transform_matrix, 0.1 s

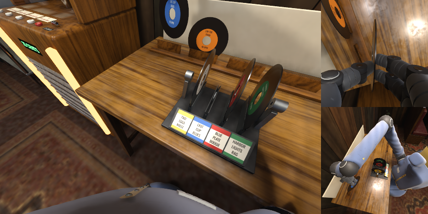R 725 46 1060, -3 3 -100, -70 71 4, 0, tips 0 -11 176, 15 8 178, -15 8 178. Base. Head 8 50. Camera 131 9 1117, 63 9 -77, 14 -99 0
matrix: -0.711 -0.703 -0.031 0.725 -0.703 0.710 0.032 0.046 -0.001 0.045 -0.999 1.060; gripper: 0.000; thumb: 0.000 -0.011 0.176; index: 0.015 0.008 0.178; middle: -0.015 0.008 0.178
base: 0.000 0.000 0.000
head: 0.141 0.871

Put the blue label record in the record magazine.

matrix: -0.812 -0.582 -0.034 0.700 -0.583 0.811 0.038 0.027 0.005 0.051 -0.999 1.073; thumb: 0.000 0.003 0.170; index: 0.015 -0.003 0.173; middle: -0.015 -0.002 0.173
